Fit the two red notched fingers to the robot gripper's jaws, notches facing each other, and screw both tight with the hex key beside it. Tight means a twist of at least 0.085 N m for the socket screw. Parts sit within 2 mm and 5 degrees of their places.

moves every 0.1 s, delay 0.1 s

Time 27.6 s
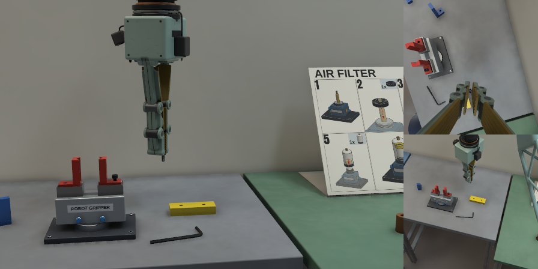C512 R478552481499600501526500596008e544393416

R464477467500487499500
R457493462500487499500
R453502460500487500500
R453504461499487500500
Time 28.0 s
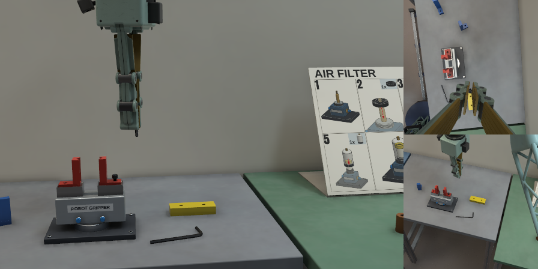C512 R464540468500600501508499600008e539389406

R454506461499489501500
R456510463499491502500
R468522471499493502500
R481532483499495502500
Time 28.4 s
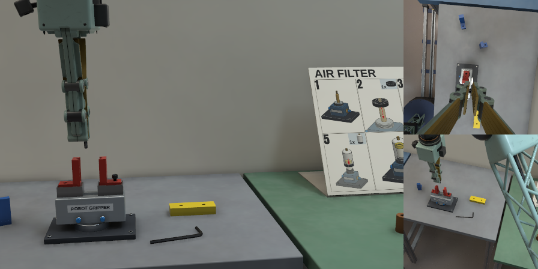C512 R444543452501600501491499600008e527394397

R493530494
R498521500
R501509501
hold
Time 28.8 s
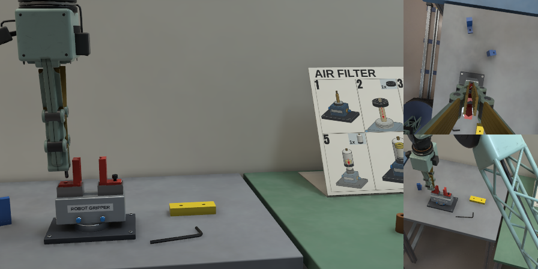C512 R439554447500600500487500599008e521401398

R500500500
hold
hold
hold
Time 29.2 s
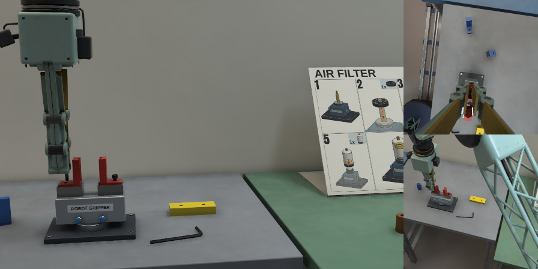C512 R439555448499600500487500599008e521401398

R500501500
R499502501500499499500
R499503502
R499504501
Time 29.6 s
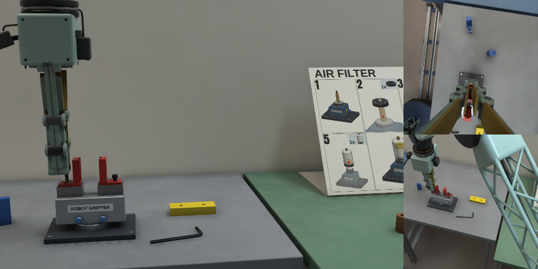C512 R439555448500600500486500599008e521401398

R500505500
R500500500500500500500
hold
hold
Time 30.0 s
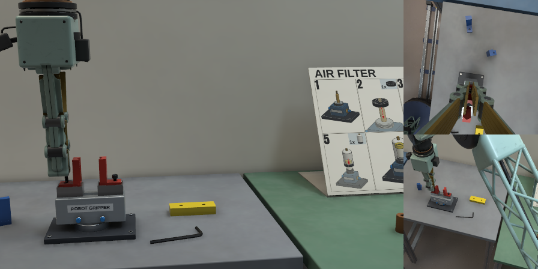C512 R439556448500600500486500599008e520402398

hold
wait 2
R500499500
R500498500
hold
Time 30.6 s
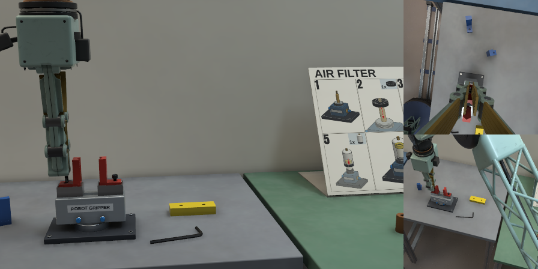C512 R439555448500600500486500599008e520402398

R499499500
R499501500
R500503500
R500505500
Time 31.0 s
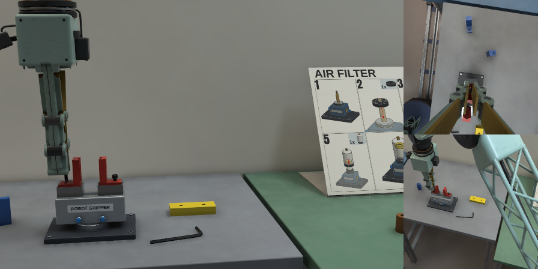C512 R439555448500600500486500599008e520402398

R500505500
R500500500
hold
hold
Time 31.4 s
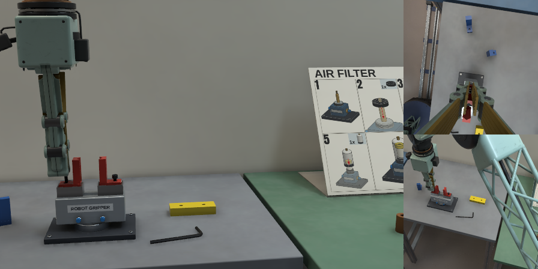C512 R439556448500600500486500599008e520402398

hold
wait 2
R500498500
hold
hold
